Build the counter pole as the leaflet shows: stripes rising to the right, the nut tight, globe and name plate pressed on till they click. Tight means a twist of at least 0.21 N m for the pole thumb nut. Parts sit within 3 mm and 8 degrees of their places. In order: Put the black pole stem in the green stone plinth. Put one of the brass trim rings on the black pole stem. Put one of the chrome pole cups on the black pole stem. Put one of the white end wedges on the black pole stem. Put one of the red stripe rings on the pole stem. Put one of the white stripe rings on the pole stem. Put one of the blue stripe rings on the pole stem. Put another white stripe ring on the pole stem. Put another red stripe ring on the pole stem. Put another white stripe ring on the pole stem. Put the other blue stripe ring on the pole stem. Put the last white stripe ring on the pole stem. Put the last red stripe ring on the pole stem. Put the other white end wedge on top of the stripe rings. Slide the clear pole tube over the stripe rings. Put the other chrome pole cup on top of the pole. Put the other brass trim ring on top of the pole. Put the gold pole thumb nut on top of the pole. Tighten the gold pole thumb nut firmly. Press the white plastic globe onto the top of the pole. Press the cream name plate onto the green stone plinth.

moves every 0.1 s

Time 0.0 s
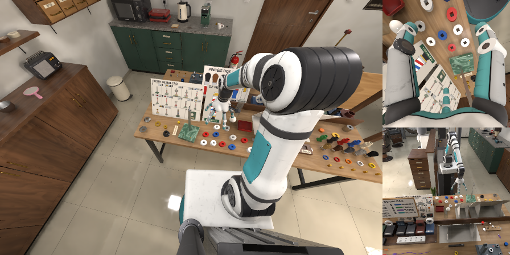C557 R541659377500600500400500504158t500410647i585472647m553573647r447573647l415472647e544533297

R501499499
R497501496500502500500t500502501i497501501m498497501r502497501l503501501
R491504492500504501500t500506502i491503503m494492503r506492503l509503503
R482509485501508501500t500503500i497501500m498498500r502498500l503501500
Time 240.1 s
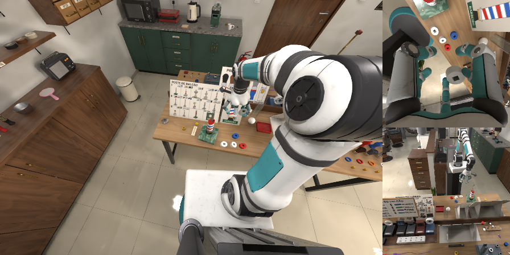C557 R560637370519598495598481493073t500456646i541486647m527535647r473535647l458486646e546529282

R456491516498504495500
R452499518498504495500
R451503518499504495500r513499497
R452505518499504495500m486498498
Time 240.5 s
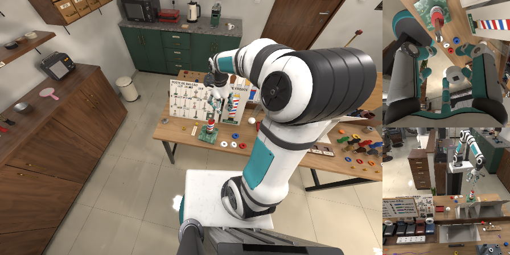C557 R540635377526596491595473488073t500456646i541486647m527536647r473535647l458486646e540532292

R458506515499504496500
R467507512499503497500
R481507506
R492507502500501500500m485498497r514498498
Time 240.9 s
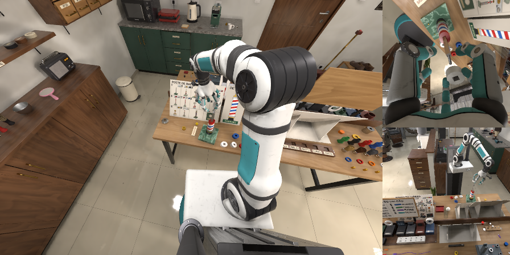C557 R525638382531594488593467484073t500456646i541486647m527536647r473536646l458486646e534536301

R498505499
R500503499
R501501499
Rr515498497
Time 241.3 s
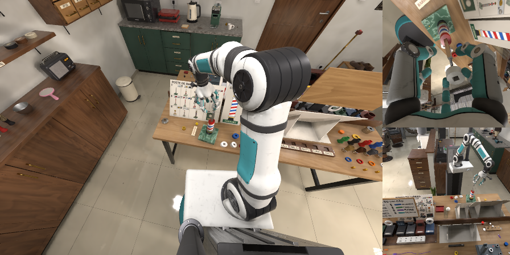C557 R524640383531594488593468483073t500456646i541486647m527536647r473536647l458486646e533537302

Rm485497496
hold
hold
Rm485498497r516498497
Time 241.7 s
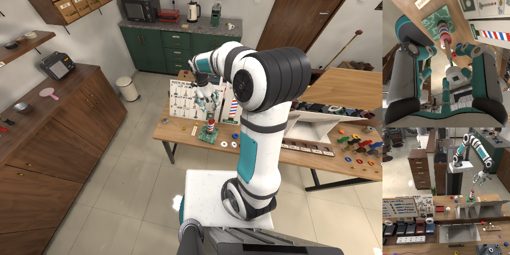C557 R524640383530595488593468483073t500456646i541486647m526535646r473536647l458486646e533537302

hold
R502499498m484498497r516497497
R503499498r517497497
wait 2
Rr517497496
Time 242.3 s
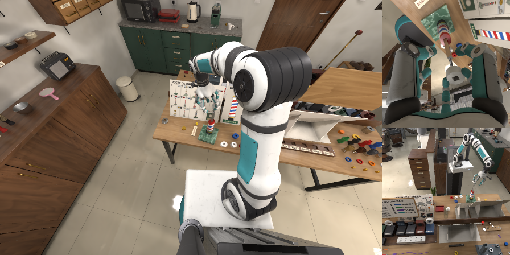C557 R525640383530595488593468484073t500456646i541486647m527536647r473536647l458486646e533537302

R501500499
R500503499500500499500r518497496
R500507499500500498500m483498496
R499514498501501497500
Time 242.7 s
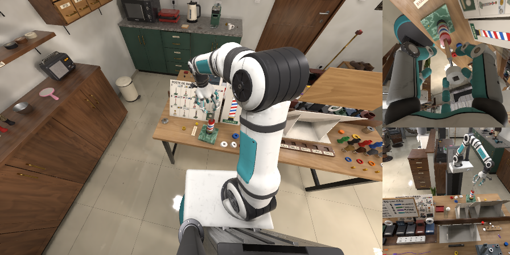C557 R525642383532594488593466484073t500456646i541486647m527536647r473536647l458486646e533538303

R499520498501501497500
R500525499
R501527499
R502530498m482497496
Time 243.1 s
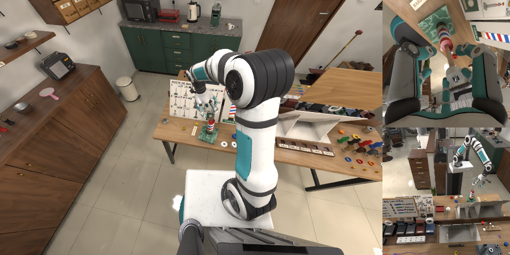C557 R524652382534593488592464483073t500456646i541486647m527536647r473536647l458486646e531540307

R502532498r519498496
R502536498
R502538499
R502535499
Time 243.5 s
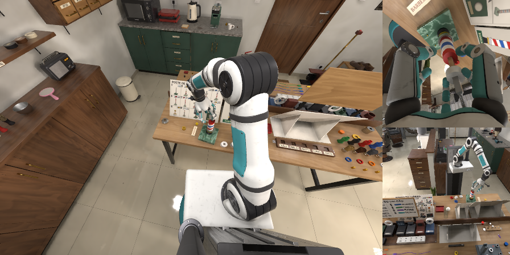C557 R525668382535593488592464483072t500456646i541486647m527535646r473536647l458486646e529545314

R501529498m481498496
R501520498
R501511499t500498500i503499500m483500496r518500496l498499500
R499505499t500494500i506498500m485503497r516503496l494498500
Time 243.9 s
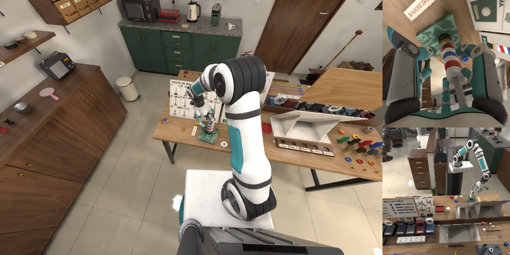C557 R524677382535593488592464483073t500456646i542486647m527536646r473536647l458486646e527549318

R496503500t500491500i509497500m487507497r513507497l491497500
R494503500t500489500i510497500m497509499r502509499l489497500
R494502501t500490500i510497500m503510500r497510500l490497500
R495501501m504509501r494507501l493498500
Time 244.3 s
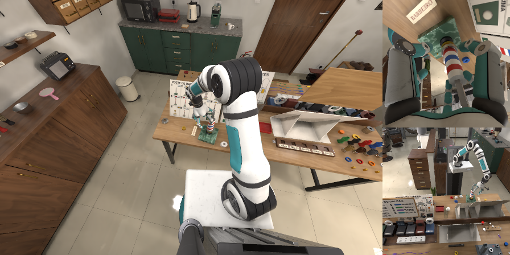C557 R522678383535593489592464483092t500444646i552483647m526546646r475547646l447483647e526551319

R496500500t500500501i501500500m504502501r496501501l499500500
Rt500499501i502500500m507501501r494501501l498500500
Rt500496500i504499500m508501500r492501500l496499500
Rt500493500i507498500m508504500r492503500l493498500
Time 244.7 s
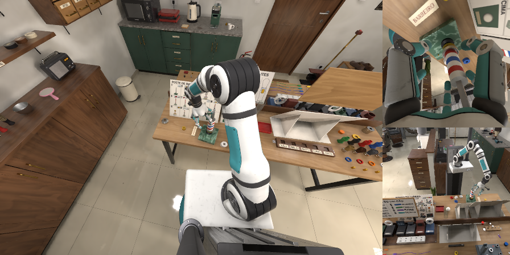C557 R521679383534593489592464483102t500441647i556482647m533549647r468550647l444482647e525551320

R501499499r494503500
Rm503502500r497502500
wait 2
Rt500498500i501499500m501501500r499501500l499499500
Rt500495500i505498500m503504500r497504500l495498500
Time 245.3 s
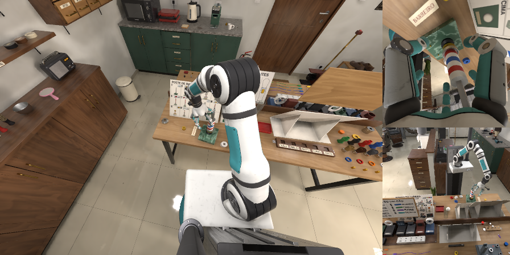C557 R521679383534593489592464483114t500435647i562480647m538553647r462553647l438480647e525551320

hold
hold
Rl499500500
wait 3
R496495500
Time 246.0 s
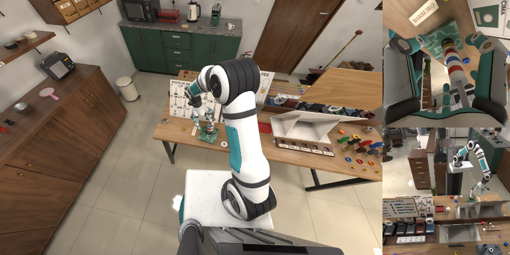C557 R521679383534593489592464483122t500431647i566479647m541556647r460556647l434479647e525551320

R490490501
R482483504
R478479508i499500500
R483480515501500501500
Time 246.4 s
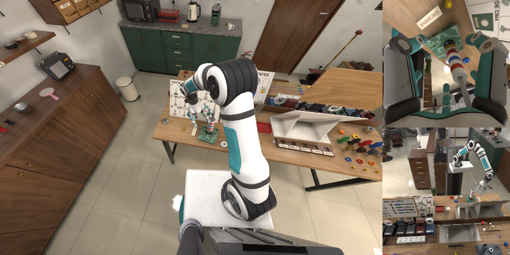C557 R514673385534593489592464483122t500431647i566479647m541556647r460556647l434479647e523551318

R494484523501500503500t500501500m499499500r501499500l501500500
R507489534501500505500t500503500i496501500m497497500r502497500l504501500
R517493541502500506500t500507500i491503500m494492500r505492500l509503500
R525495541502501506500t500501500i499501500m499499500r501499500l502501500
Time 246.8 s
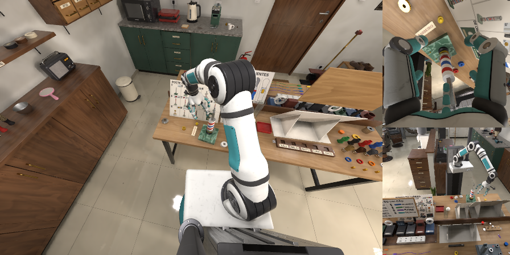C557 R515668399529595490594470482115t500434647i562480647m538553647r462553647l438480647e525554323

R530495536502500506500t500502500i496502500m498496500r502496500l504501500
R537497523502500507500t500499500i502499500m502502500r499502500l498499500
R543498509503500507500t500499500m501501500r500501500l499500500
R548499498503500506500t500501500i501500500r499501500
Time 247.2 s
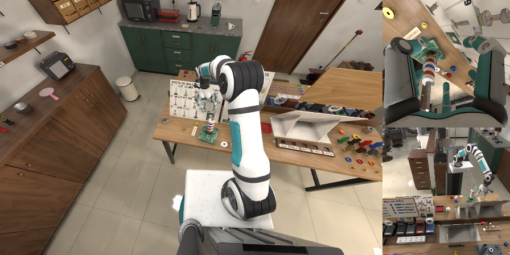C557 R529667410519598493596480481113t500435647i561480647m538552647r462552647l439480647e534556326

R550502490503500506500m499500500r500499500l501500500
R546509484502500507500t500504500i495502500m497496500r503496500l505501500
R540517480502500507500t500501500i499500500m499499500r501499500l501500500
R534525475502500506500t500502500i497501500m498497500r502498500l503501500
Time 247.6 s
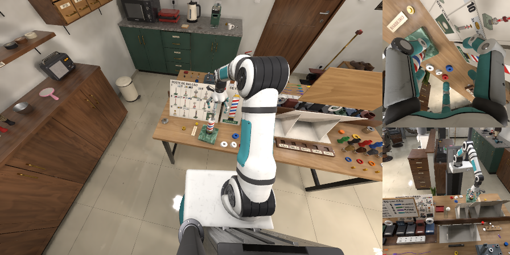C557 R548671405509599496598490480108t500437647i559481647m536550647r464550647l441481647e544551323

R530531471502500506500t500506500i493502500m496494500r504494500l507503500
R528533469502500506500t500501500i499500500m501500500r500500499l500501500
R529533468502500506500t500502500i495501500m497496500r503496500l504502500
R529532469502500506500t500498500i503499500m502502500r498502500l497499500
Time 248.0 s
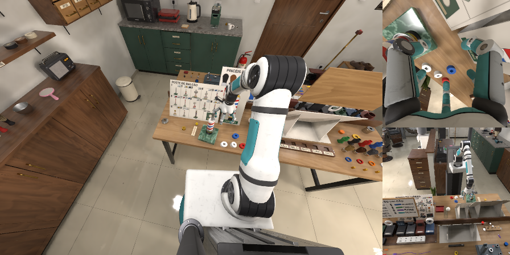C557 R560685392500600499598500480103t500440647i556482647m535548647r465548646l444482647e552550322

R529532470502501506500t500500499i502500500m500501500r499501500l499499500
R528532470502501506500m501502500l498499500
R526532472502500506500i501500500
R520527478502500505500
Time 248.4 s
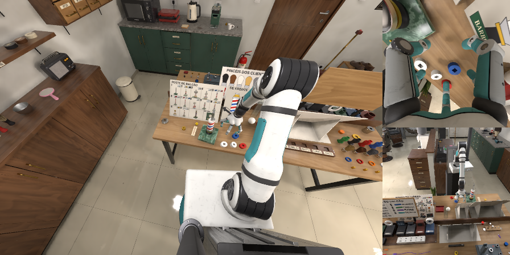C557 R571700380491600502597509480104t500440646i557482647m535548647r465549646l443482647e562553323

R514522485501500503500
R507513492
R502507497
hold
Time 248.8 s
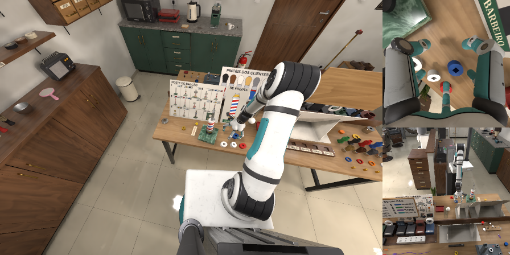C557 R575706376488599503597512480104t500440646i557482647m535549647r465549646l443482647e566556325

hold
hold
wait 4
R500500500
R499500500
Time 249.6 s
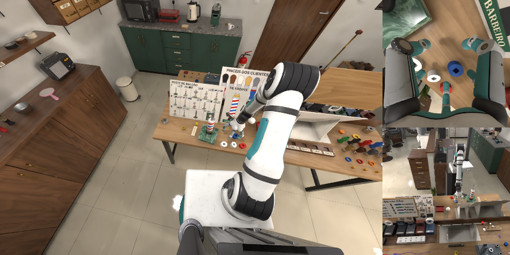C557 R575707377488599503597512480104t500440646i557482647m535549647r465549646l443482647e566557326

hold
hold
hold
R501504499
R500509498
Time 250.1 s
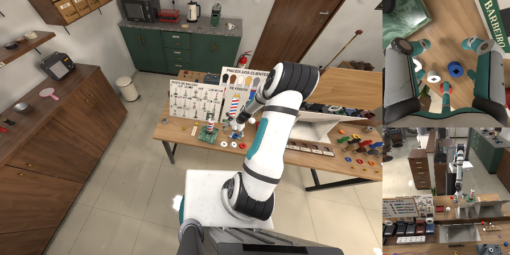C557 R574707377488599502597512480104t500440646i557482647m535549647r465549646l443482647e566557326

R500515499501500501500
R500518499
R501516498
R501510499
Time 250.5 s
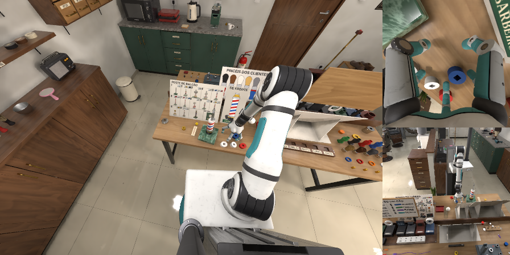C557 R574715376487599503597513480104t500440646i557482647m535549647r465549646l443482647e567562329

R500504499
hold
R500500499
Rt500502501i499500500m499499500r501498501l501500500
Rt500505501i495501500m497496500r503496501l505501500
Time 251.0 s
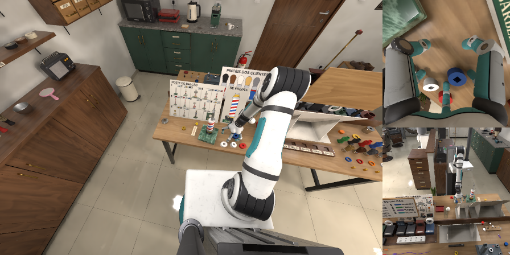C557 R574716376488599503597513480104t500440646i557482647m535549647r465549646l443482647e568563330

Rt500505500r503496500
Rm498496500
Rt500504499i495502499m497496499r504495499l505502499
Rt500507499i490503499m494491499r506491499l510504499
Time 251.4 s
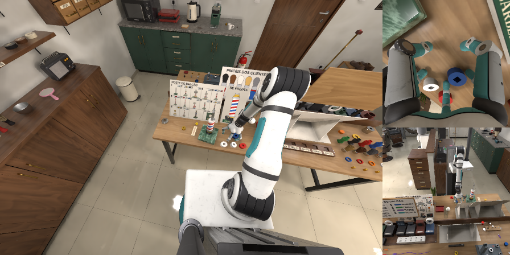C557 R574716376488599503597513480094t500445646i552483647m532544647r467545646l448483647e568563330

Rt500507499i491503499m494492499r506492499
R501499499t500509499i488504498m493490498r507490498l512504498
R502499499t500506500i494502499m496495499r504495499l506502499
R503500499t500506500i493502499m494494499r506494499l507502499
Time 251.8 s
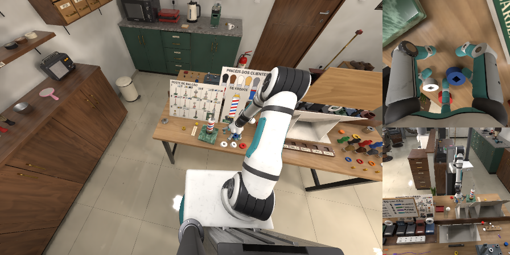C557 R575716376488599503597513480074t500455645i540487645m528535645r472535645l460487645e568563330

R503500499
Rt500508499i492503498m491492498r509492498l508503498
Rt500507499i492503499m491492498r509492498l508502499
Rt500497501i506498502m498504501r502503501l494498502
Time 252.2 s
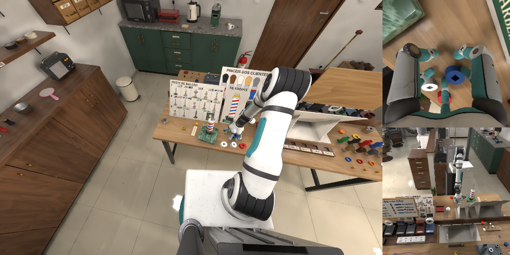C557 R575716376488599503597513480063t500463645i533489644m527530645r472530645l467489644e568563330

Rt500493502m499507502r501506502
Rm499508502r501507502
Rm497506501r504505502
R500498499r504504501
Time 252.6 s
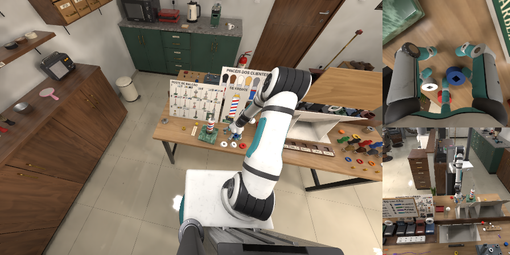C557 R575716376488599503597513480074t500456647i541486646m528537647r472536647l459487646e568563330

R500495499r505503500
R500492499m496500499
R500488499m495499499r505500499
R500487499m494498499r505498499
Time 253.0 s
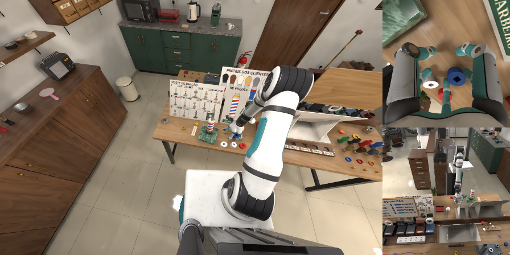C557 R575713376488599503597513480077t500456647i542486646m528539647r472539648l459487646e568561328

R500488499m494497499
R500492499r506497499
Rm494497499
Rm493496499r507496498
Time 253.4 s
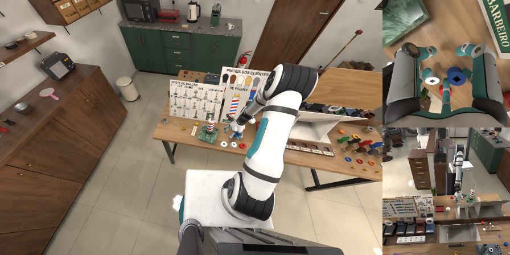C557 R575710376488599503597513480076t500456647i542486646m528538647r473538648l459487646e567559327

hold
Rm493496498r507496498
Rm492497498
R500498499m492497498
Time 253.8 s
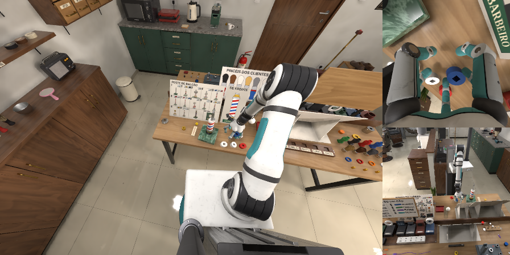C557 R575710376488599503597513480073t500456647i542486646m527535647r472536647l459487646e567559327

R499492500500500499500r508498498
R497484500500501498500
R492471501499504496500m492498499r509498499
R487460502499506494500m491498499
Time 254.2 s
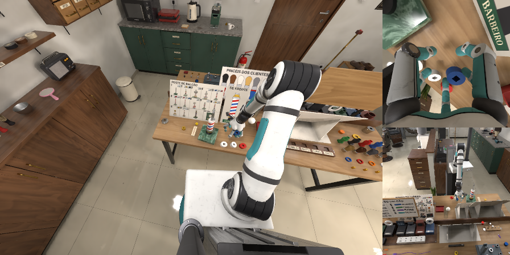C557 R574703377491600503597510477072t500456647i542486646m527535646r473535646l459487646e564554323

R483453502499507492500
R482451502499508491500
R482450502499509491500m490499498r510498498
R482449503498509491500
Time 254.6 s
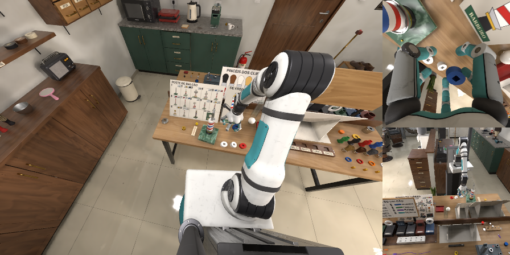C557 R567683378504600502594497466072t500456647i542486646m527535647r473535647l459487646e554542312

R482449503497509492500r510499498
R482450503497508492500r511499498
R482450503497508492500
R482449502498508492500m489499498
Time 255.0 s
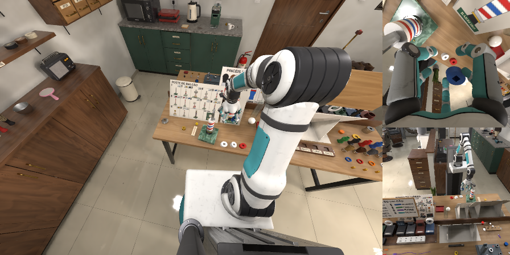C557 R559661379516599498588485455073t500456647i542486646m527535647r473535647l459487646e547536301

R481450503498506494500
R480453503498503497500r511499498
R475461504499501499500m488499498r512499498
R468470505
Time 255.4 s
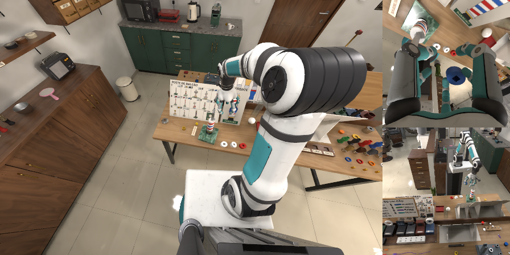C557 R550641381522597495584479450073t500456647i542486646m527535647r473535647l459487646e543533294

R459482507
R453492508
R457498507m487499498r513499498
R467501505
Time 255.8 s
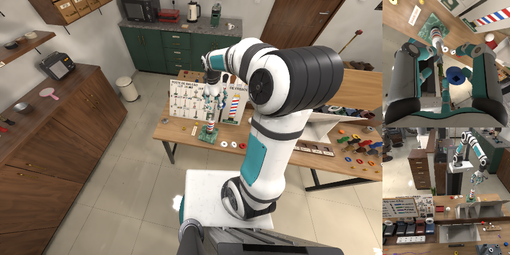C557 R531637385522597495584478451073t500456647i542486646m527535647r473535647l459487646e538534297

R481503502
R492505500
R498505499
R501504499m486499498r514499498
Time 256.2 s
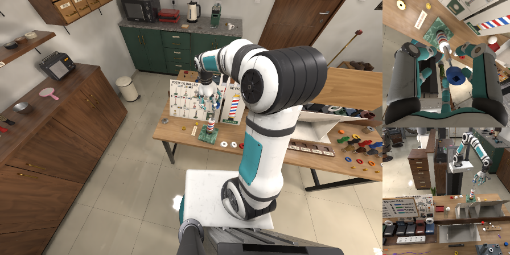C557 R525639385522597495584478450073t500456647i542486646m527536647r473536647l459487646e536535299

hold
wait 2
Rm486497497r515498497
hold
hold
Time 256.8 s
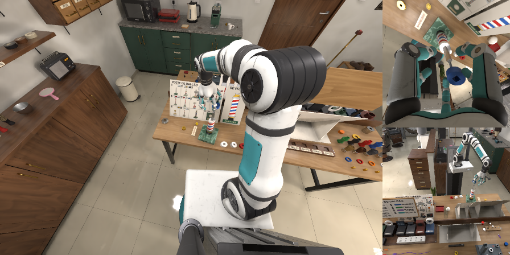C557 R526639386522597495584478450074t500456647i542486646m527537647r473536647l459487646e536535299

Rm485497497
Rr516498497
hold
R502499498m485496496r516497496
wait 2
Rr516497496
